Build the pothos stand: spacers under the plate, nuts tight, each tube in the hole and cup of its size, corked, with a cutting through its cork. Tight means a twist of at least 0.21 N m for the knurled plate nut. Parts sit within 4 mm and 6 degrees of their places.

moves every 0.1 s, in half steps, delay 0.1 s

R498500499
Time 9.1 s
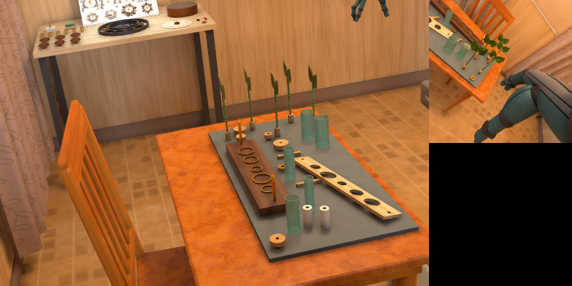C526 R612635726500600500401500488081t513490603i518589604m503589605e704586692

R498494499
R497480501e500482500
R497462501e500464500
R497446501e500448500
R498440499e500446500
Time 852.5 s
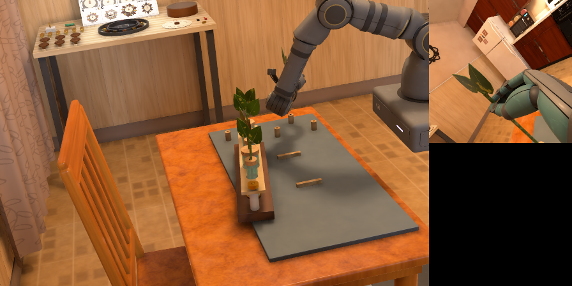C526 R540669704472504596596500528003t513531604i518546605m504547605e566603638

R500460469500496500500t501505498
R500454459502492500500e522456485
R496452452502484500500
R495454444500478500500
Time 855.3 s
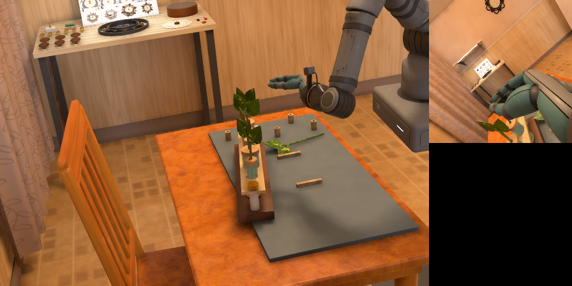C526 R522642616408504539539504592002t513532604i518547605m503547605e589581611

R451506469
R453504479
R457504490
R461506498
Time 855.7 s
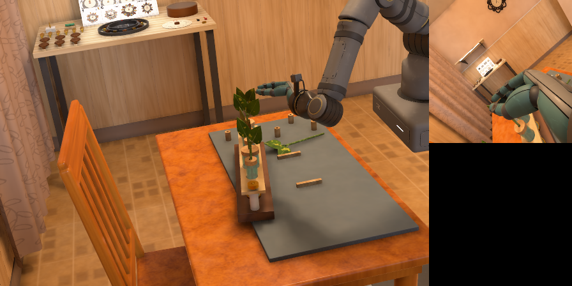C526 R513643610408504538539504592002t513532604i518547605m503547605e585586608

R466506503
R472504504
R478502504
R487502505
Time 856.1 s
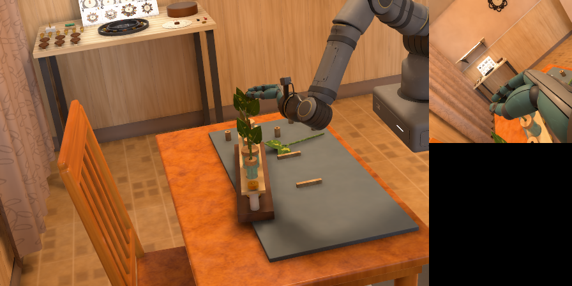C526 R508644610408504538538504592002t513532604i518547605m503547605e582590607

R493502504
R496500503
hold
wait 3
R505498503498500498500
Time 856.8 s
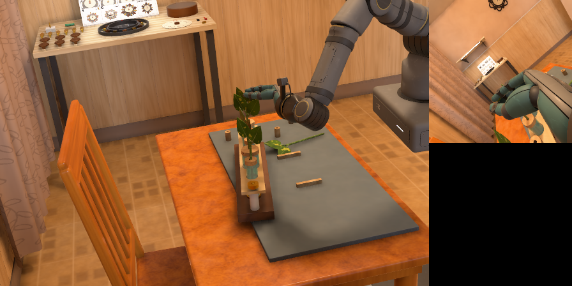C526 R506644611408504538538504592002t513532604i518547605m503547605e582590607

R511496506496500493500t500498500i500502500m500502500
R526494509495500487500
R539494512496500478500t500497500i500503500m500503500
R550490516494498471500
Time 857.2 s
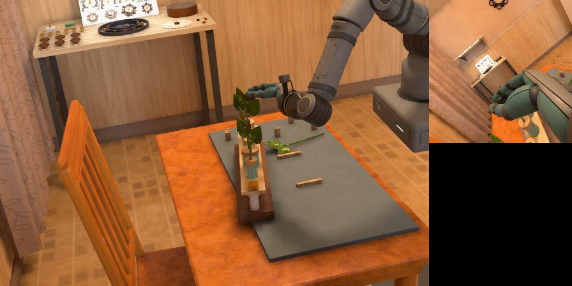C526 R509644611408509538538504592006t513530604i518548605m503549605e583588608

R555490521490498463500t500497500i500503500m500503500
R553496528490498459500
R546504537490498459500t500498500i500502500
R534518548489496457500
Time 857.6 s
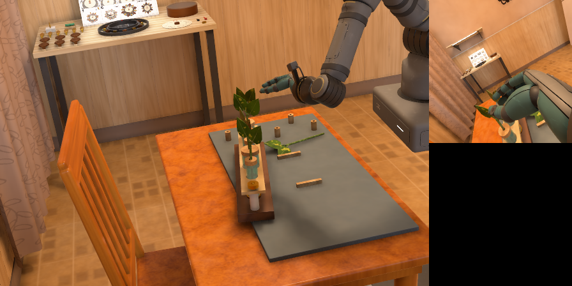C526 R518644615412531535537501593012t512527604i518551605m503552605e589579614

R524528558487496458500t500499500i500501500m500501500
R515536564487496458500
R510538567485494458500t500499500i500501500m500501500
R508540570485494458500
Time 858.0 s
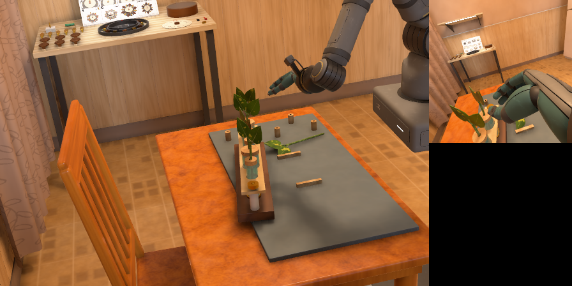C526 R523649624421554530535498594013t512526604i518553605m503553605e594573621

R506538570485494458500t500498500i500501500m500501500
R505538573488494460500
R502540571488492460500i500501500m500501500
R500538571486492460500
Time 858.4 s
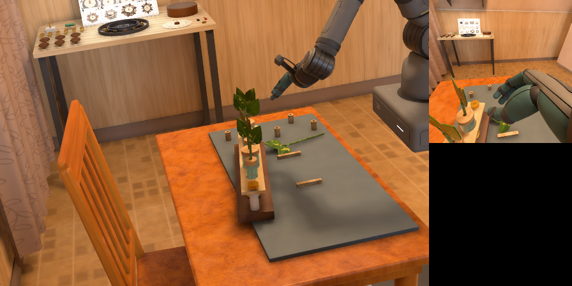C526 R525657636436574522530498595016t512525604i518554605m503554605e597570627

R502538567485492458500i500501500m500501500
R502538567488492460500
R501540563490490459500t500499500i500501500
R503542556491486465500
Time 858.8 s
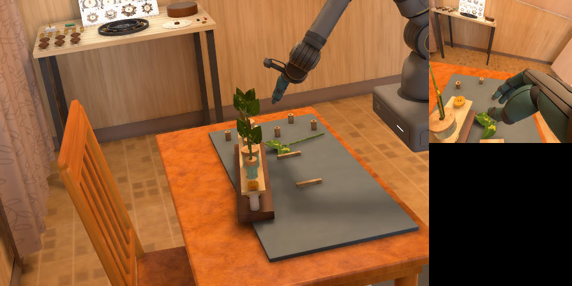C526 R526664647455589513525499597017t512525604i518555605m503554605e596570632

R505542546494480469500
R511544534497472474500
R513546526499468478500
R519548521500464482500
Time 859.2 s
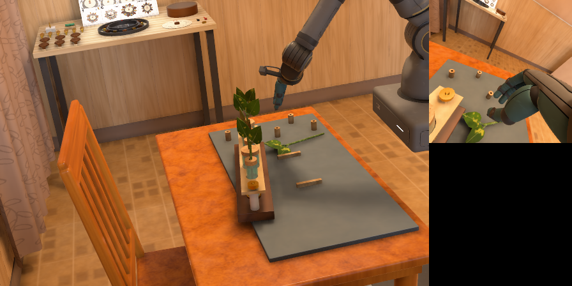C526 R527672655472596505512498599018t512524604i518555605m503555605e593571636

R520548516501460485500
R520550516503458485500
R520552516503458485500
R519552514503460485500
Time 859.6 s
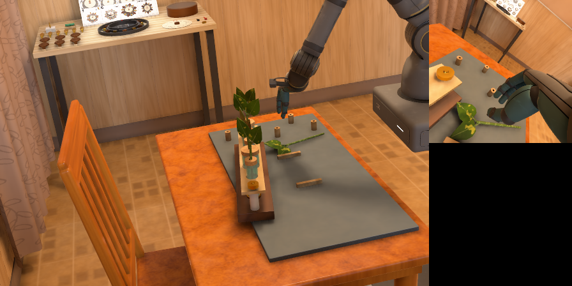C526 R531681658481598501488497599019t512524604i518555605m503555605e591572638

R519552512501460485500
R517550513501460485500
R515548515501460485500
R515542513502466487500
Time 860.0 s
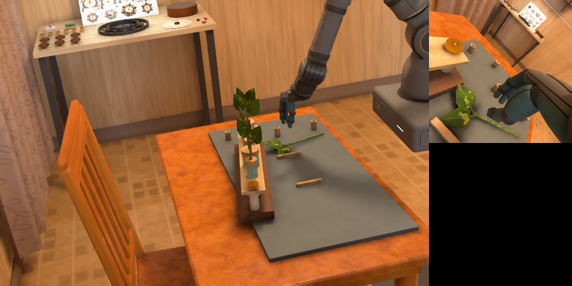C526 R534690660490599498464498593019t512524604i518555605m503555605e588575639

R514534509502472489500
R511524506501480494500
R507516503501486496500
R502508502500492498500
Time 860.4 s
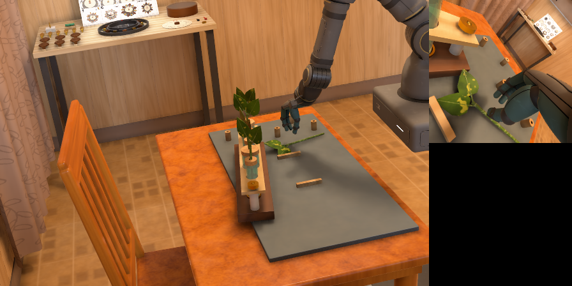C526 R537696662496600498449500586019t512524604i518555605m503555605e585577641

hold
R500500500
R500500500
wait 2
R498502500498500498500
R498504500496500499500m501499500
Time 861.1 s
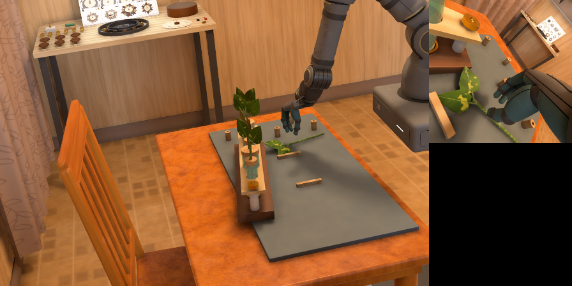C526 R537697661497600498447500585019t512524604i518555605m503555605e585577641

R496506503491500496500t501504499i500498499m501498499
R497510505489500494500t501502500i500498500m500499500
R495514507484502493500t501502500i500499500m500499500
R495518507484502493500t500502500i500499500m500499500
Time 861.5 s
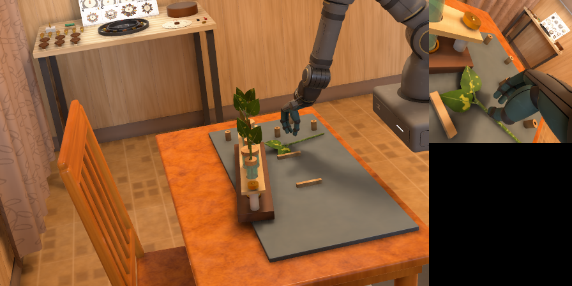C526 R537698662499600494447505585015t513526604i518554605m504553605e584578642

R495518507484502493500t500499500i500501500
R497518505487500495500t500502500i500498500m500498500
R498516502489500496500t500500501i500499500m500499500
R500516500t500501500
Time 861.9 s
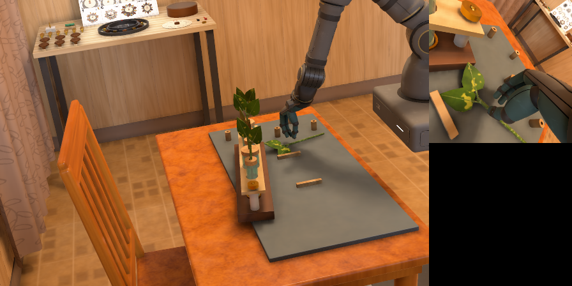C526 R536701662503599485449515585014t513526604i518553605m504552605e583580644

R502516498t500499500m500501500
R502518498
R500516498
R500514498
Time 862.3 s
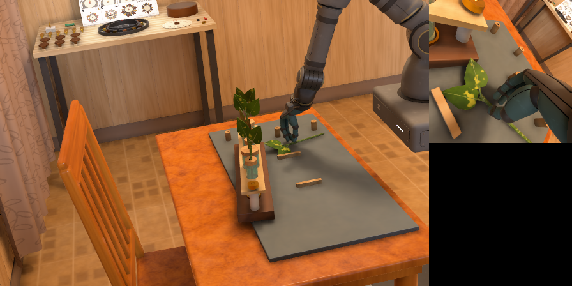C526 R537704662504598482449517584013t513526604i518552605m504552605e581581645

R498510500
R500508500
hold
R500502500
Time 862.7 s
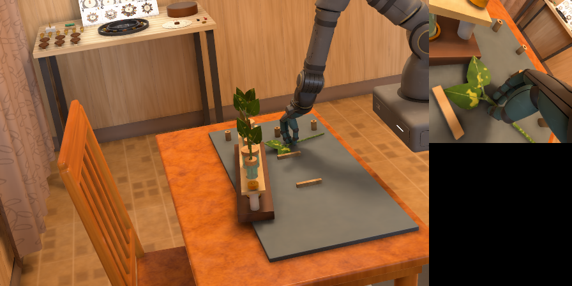C526 R537706662504598482449517584014t513526604i518552605m504552605e580583646

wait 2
R500500500
R500502500
R500504500
hold
R500504500
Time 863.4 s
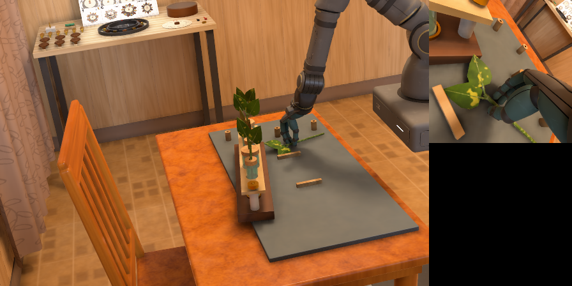C526 R537707662504598482449517584014t513526604i518552605m504552605e579583646

R498502500
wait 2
Rt500502500i500499500m500498500
Rt500504500i500497500m500496500
hold
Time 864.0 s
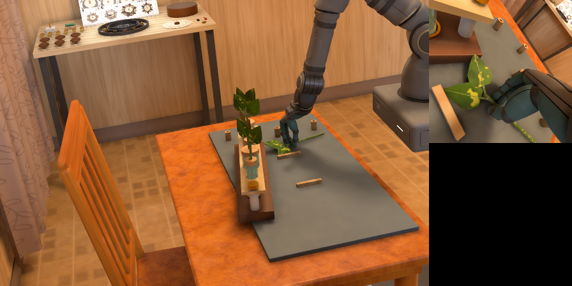C526 R536707662504598482449517584012t513527604i518552605m504551605e579584646

Rt500504500i500496500m500497500
Rt500501500i500501500m500501500
Rt500504499i500498500m500499500
Rt500504499i500498500
Rt500504499m500498500
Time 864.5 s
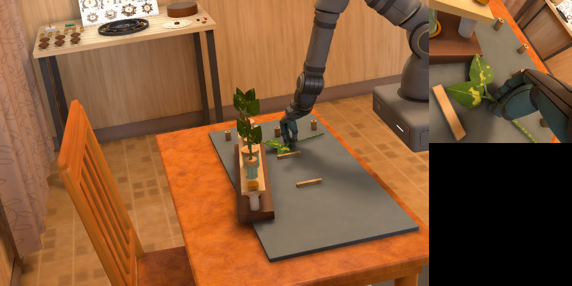C526 R536707662504598482449517584005t513531604i518549605m504548605e579584646

Ri500498499
Ri500497499m500498499
Rt500503499i500498499
hold
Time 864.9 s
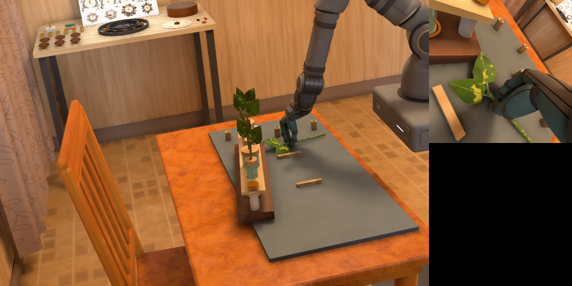C526 R536707662504598482449517584001t513533604i518547605m504547605e579584646

Rm500499500
hold
Rt500502500i500499500
Rt500501500
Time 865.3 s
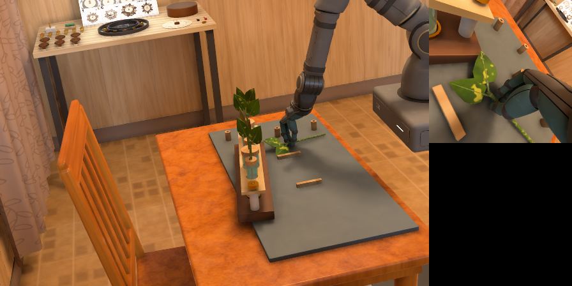C526 R536707662504598482449517584001t513534603i518547604m504547605e579584646

Rt500499500i500501500m500501500
Rt500498500m500502500
Rt500498500i500502500m500503500
Rt500498500i500502500
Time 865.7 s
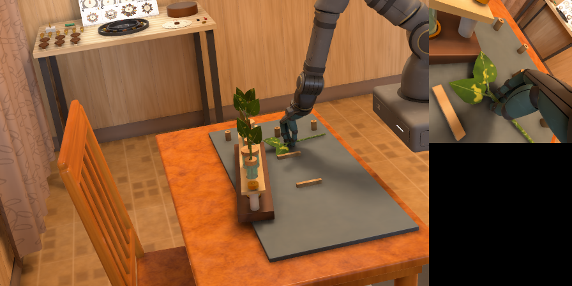C526 R536707662504598482449517584003t513532604i518548605m504548605e579584646

Rt500498500m500503500
Rt500498500m500502500
hold
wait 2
R500498500
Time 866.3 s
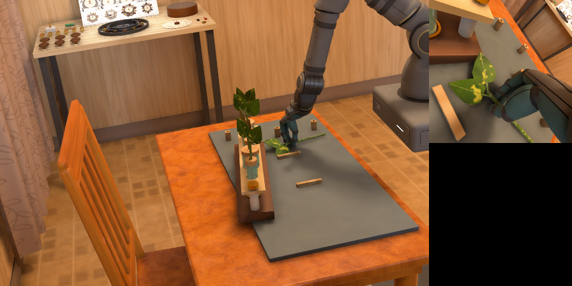C526 R536707662504598482449517584008t513530604i518550605m504550605e579584646

R502496498
hold
Rt500498500i500501500m500501500
R502498500t500498501i500502501
Rt500498501
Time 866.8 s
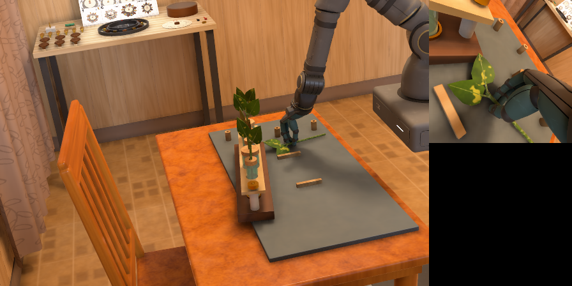C526 R537707661504598482449517584009t513529604i518550605m504551605e579583646

Rm500501501
Rt500499500
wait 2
R498500500500502500500
hold
R498500500498506502500
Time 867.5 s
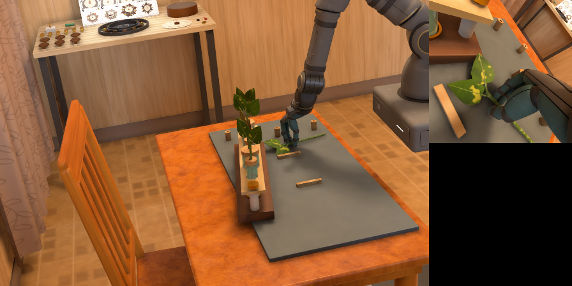C526 R537707661503598482449517584013t513527604i518552606m504552606e579583646

R500500500498506502500
R500500500498508502500
R502500502498506502500
hold
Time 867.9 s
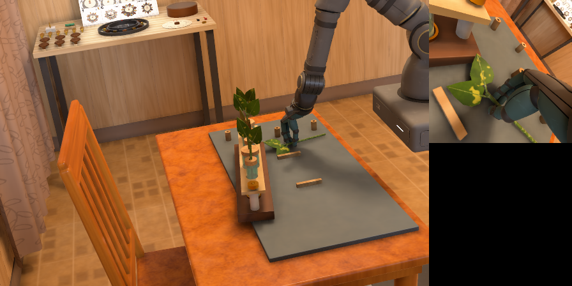C526 R537707661502598481452517586013t513527604i518552606m504552606e579583646

hold
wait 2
Rt500505500i500495500m500495500
hold
Rt500502499i500497499m500499499
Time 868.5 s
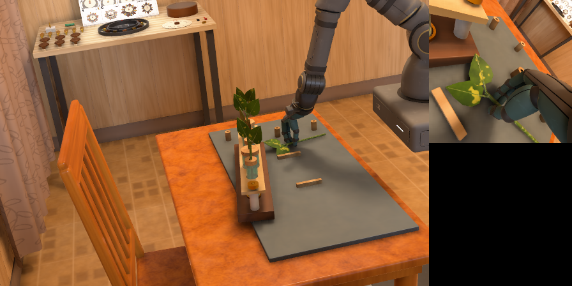C526 R537707661501598481453517587011t513528604i518551606m504551606e579583646

Rt501506498i500495498m500498498
Rt500501500i500498500m500499500
Rt500504499i500496499m500497500
hold
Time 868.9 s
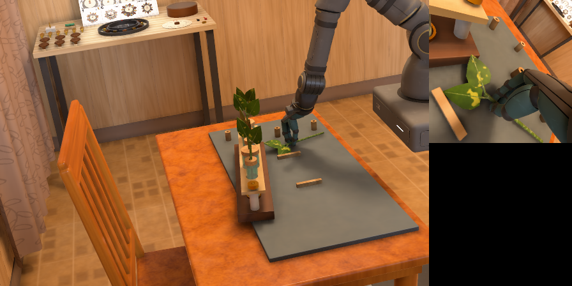C526 R537707661501598481453517586003t513531604i518547605m504548605e579583646

hold
R500498500
R500496500t501504499
R500494500
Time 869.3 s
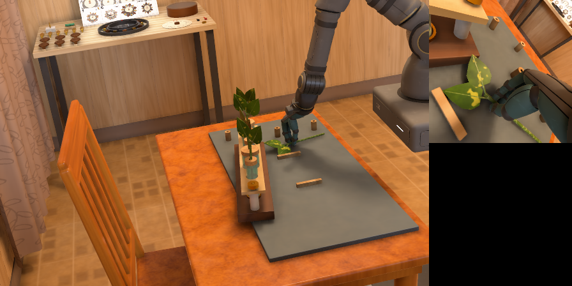C526 R537707661501598481453517587002t513531604i518546605m503547605e579583646

R500492500e507494505
R500488500
R498486500
R498486500
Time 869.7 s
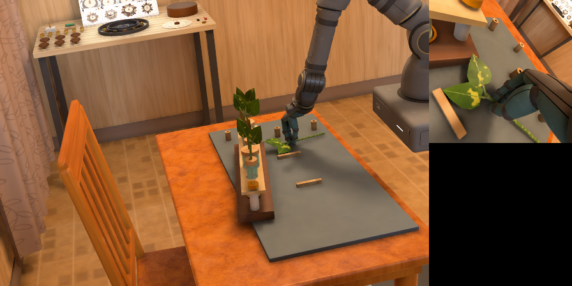C526 R537705661501598481453517586002t513531604i518546605m503547605e580582646

R500486500
R502486502
R502488502
R502490502
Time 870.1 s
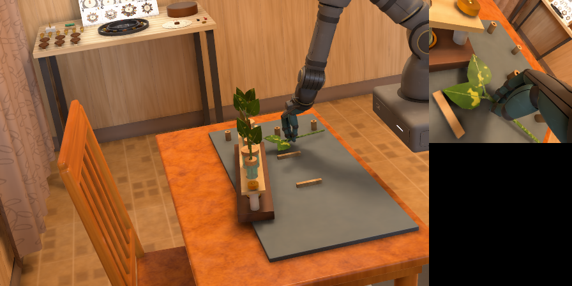C526 R537703661501598481453517587002t513531604i518546605m503547605e582581646

R500492500
hold
R498496500
hold
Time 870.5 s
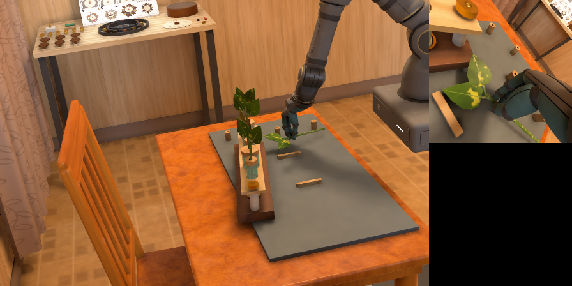C526 R537702661501598481453517587002t513531604i518546605m503547605e583580646

R500498500
R500498500
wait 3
R500498500500502500500
R500496500500506502500
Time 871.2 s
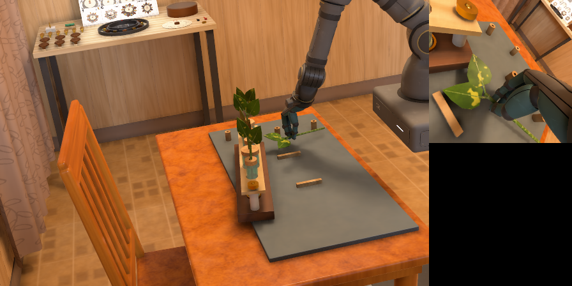C526 R537701661501598481453517586002t513531604i518546605m503547605e583579645

R502492502501510504500
R502492502499512504500
R502490502499514506500
R502488502499516506500
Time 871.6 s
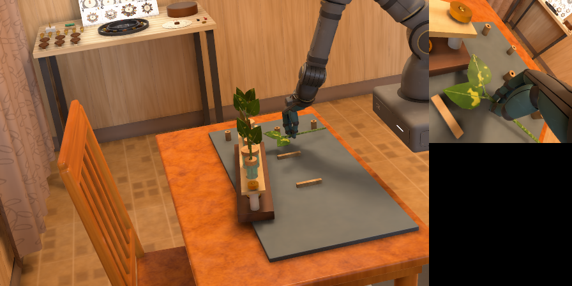C526 R537700661498598481457516589002t513531604i518546605m503547605e584579645

R502486502500520508500
R502484502500524510500
R502484502500526510500
R504482501500526510500
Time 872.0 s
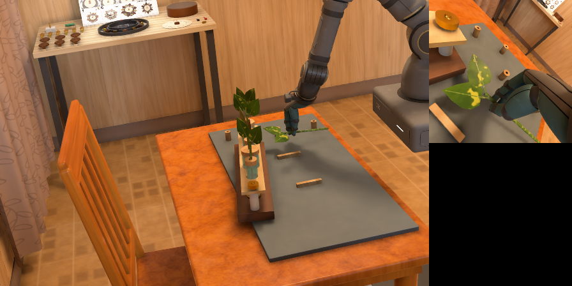C526 R538698661490598481468515594002t513531604i518546605m503547605e585577644

R504482501500526510500
R505482503500528510500
R502482502500528510500
R502482502500526510500
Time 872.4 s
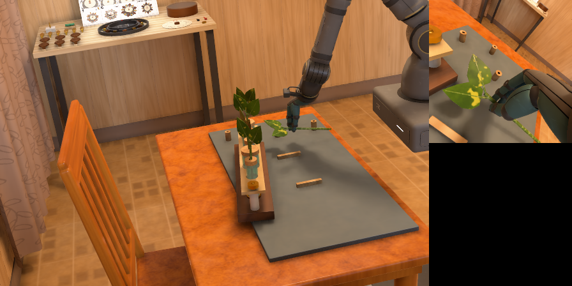C526 R538695662481597484483513598002t513531604i518546605m503547605e587576643

R502482500502526510500
R502482500502526512500
R501482496503526514500
R503482493503524514500
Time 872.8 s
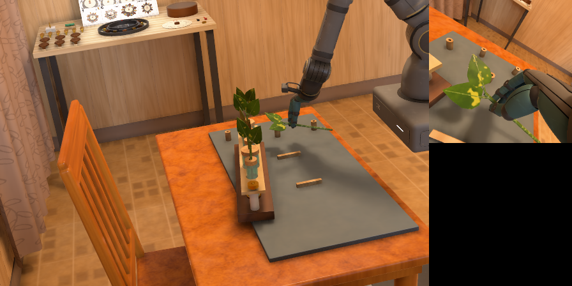C526 R538691662472595488498511599002t513532604i518546605m503547605e589574642

R502482491505524513500
R502484489505522515500
R501486485505522515500
R502488481508522517500
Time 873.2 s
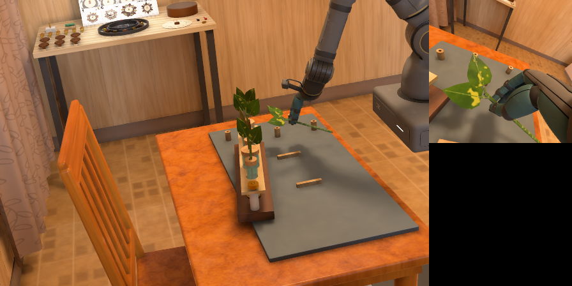C526 R538688660463593495511509599002t513532604i518546605m503547605e590573640

R502488479508522517500
R500488480509522516500
R498488480509522516500
R498488480510522518500
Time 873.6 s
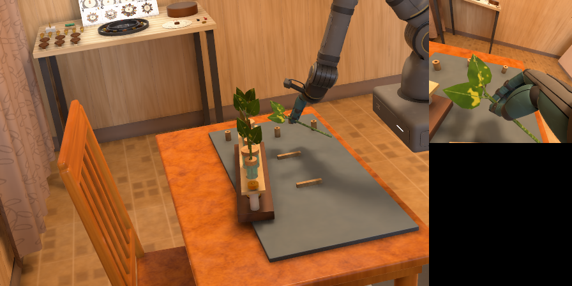C526 R538686657453588505523506597002t513532604i518546605m503547605e590573637

R500488480510520518500
R500488480508520519500
R498486480508522517500
R498486478508522517500
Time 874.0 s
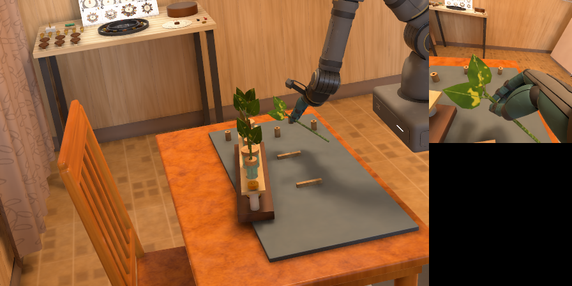C526 R538684654445582516534505594002t513532604i518546605m503547605e588575633

R499488478509522516500
R502488479510520518500
R500488480510520518500
R500488482510520518500
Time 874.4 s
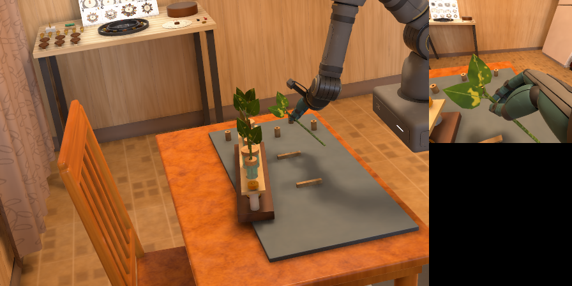C526 R538681650440575528546504589002t513532604i518546605m503547605e586576630

R498486480509522516500
R498486478509520516500
R497486476508520519500
R497486474510516518500
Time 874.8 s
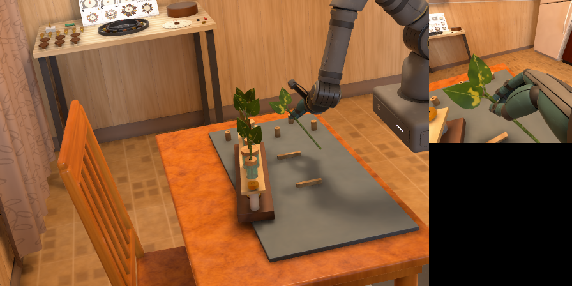C526 R538679647437566540556504583002t513532604i518546605m503547605e584579626

R497486474510514518500
R494484471512510518500
R494486469512508520500
R493484467512504520500
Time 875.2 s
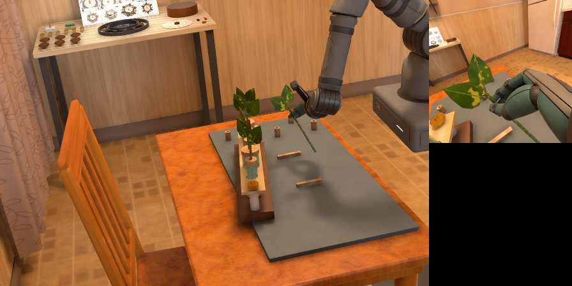C526 R537676642433556549562506578002t513532604i518546605m503547605e583581622

R493484465513500522500
R492482463515498522500
R492482461515496522500
R492480459516494519500
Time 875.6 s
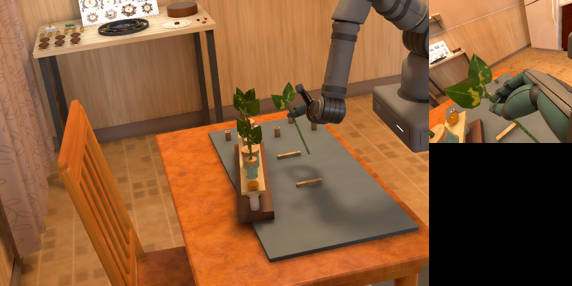C526 R535673636427543553562508578002t513532604i518546605m503547605e582584617

R490478459516492519500
R490480459517492521500
R488482460517492521500
R488484460515492522500
